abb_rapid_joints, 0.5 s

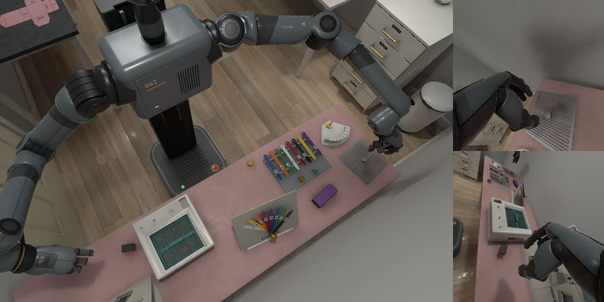R joints -14 52 40 114 91 -98 -46, 390 -485 223, 0 0 -100, 65 76 0, 23, tips 17 19 124, 26 73 125, 6 44 75, -13 40 67. L joints 60 80 -76 58 -109 51 -120, 621 588 136, -1 -1 -100, -56 -83 1, 44, tips 17 -17 124, 26 -77 125, 6 -77 125, -13 -41 67. Torso joints 695. Base. Camera 612 -144 1043, -31 23 -92, 54 84 3
T_ROB_R: MoveAbsJ [-13.9,51.7,39.7,114.1,90.9,-97.9,-45.7], vmax, fine, tool0;
T_ROB_R: g_MoveTo 22.6;
T_ROB_R: Set_thumb [16.5,19.5,123.7];
T_ROB_R: Set_index [25.9,73.3,125.3];
T_ROB_R: Set_middle [5.6,43.8,74.9];
T_ROB_R: Set_ring [-13.1,40.2,66.6];
T_ROB_L: MoveAbsJ [60.0,79.6,-76.2,57.6,-109.3,51.4,-119.9], vmax, fine, tool0;
T_ROB_L: g_MoveTo 43.6;
T_ROB_L: Set_thumb [16.8,-16.8,123.5];
T_ROB_L: Set_index [26.3,-76.9,124.5];
T_ROB_L: Set_middle [5.6,-76.9,124.7];
T_ROB_L: Set_ring [-13.1,-40.6,66.8];
Set_torso [695.0];
Set_base [0.0,0.0,0.0];

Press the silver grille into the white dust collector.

T_ROB_R: g_MoveTo 22.9;
T_ROB_R: Set_thumb [16.3,19.6,123.7];
T_ROB_R: Set_index [25.9,73.0,125.3];
T_ROB_R: Set_middle [5.6,44.0,75.1];
T_ROB_R: Set_ring [-13.2,40.2,66.7];
T_ROB_L: MoveAbsJ [58.6,77.0,-76.3,53.5,-109.1,48.9,-120.7], vmax, fine, tool0;
T_ROB_L: Set_thumb [16.9,-16.5,123.5];
T_ROB_L: Set_index [26.2,-77.4,124.5];
T_ROB_L: Set_middle [5.6,-76.5,124.2];
T_ROB_L: Set_ring [-13.2,-40.6,66.8];
